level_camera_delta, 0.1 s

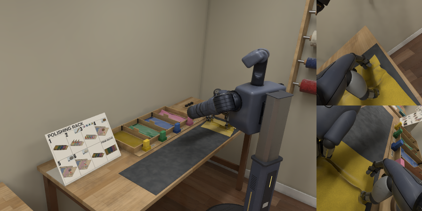R 470 966 2112, 4 100 4, -65 6 -76, 48, tips 15 15 124, 24 78 125, 7 79 125, -10 41 66, -21 39 60. L 595 965 2010, 4 100 5, -65 6 -76, 64, tips 15 -7 124, 24 -86 126, 6 -87 125, -10 -40 66, -21 -39 60. Base. Camera 1009, 1 38 93, 100 -4 0

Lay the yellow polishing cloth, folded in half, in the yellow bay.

R489489488499500501501t500500500i500500500m500500499r500500500l500500500 L493488487499499501501t500500500i500501500m500500500r500500500l500500500 B500500500
